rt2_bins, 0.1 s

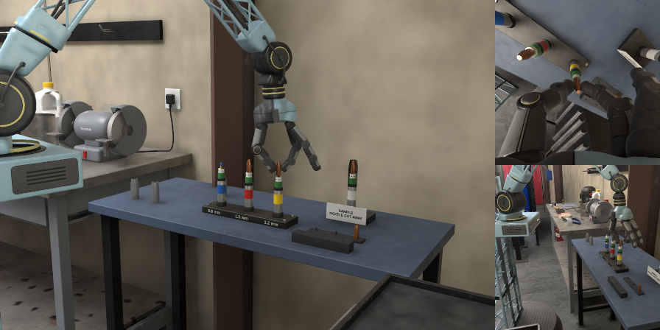R 671 -234 166, 5 -6 -100, 71 -70 8, 8, tips 0 -17 175, 30 97 176, 0 15 178, -30 97 176. Camera -339 -1160 449, 68 70 -20, 72 -69 0

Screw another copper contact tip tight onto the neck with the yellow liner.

0 128 128 127 128 128 115 239 128 128 128 128 128 128 128 128 128 128 128 128
